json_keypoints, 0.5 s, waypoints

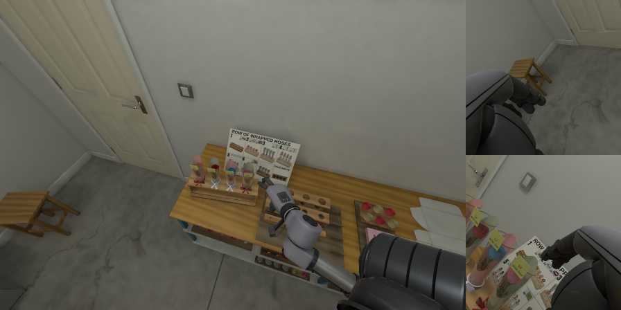R 316 -374 362, 36 -21 -91, 78 -46 42, 96, tips 15 -12 123, 26 105 124, 5 106 125, -11 40 66, -27 38 59. L 476 359 333, 0 0 -100, -100 0 0, 96, tips 15 12 123, 26 -105 124, 5 -106 125, -16 -106 122, -40 -102 103. Base. Head -48 52. Camera 210 -56 1024, 41 -46 -79, -74 -67 0
{"right": {"points": [272.0, -348.9, 470.3, 270.1, -348.0, 337.1, 361.1, -400.8, 385.9], "thumb": [14.7, -11.8, 122.9], "index": [25.9, 105.4, 124.4], "middle": [5.0, 106.3, 125.4], "ring": [-11.3, 40.1, 66.0], "little": [-27.1, 37.6, 59.2]}, "left": {"points": [476.0, 358.6, 453.1, 418.0, 358.6, 333.1, 534.0, 358.7, 333.1], "thumb": [15.0, 12.0, 123.1], "index": [25.9, -105.4, 124.4], "middle": [5.0, -106.2, 125.3], "ring": [-16.1, -106.3, 121.7], "little": [-39.7, -102.0, 103.2]}, "base": [0.0, 0.0, 0.000], "head": [-0.839, 0.908]}

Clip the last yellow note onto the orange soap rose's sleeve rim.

{"done": true}
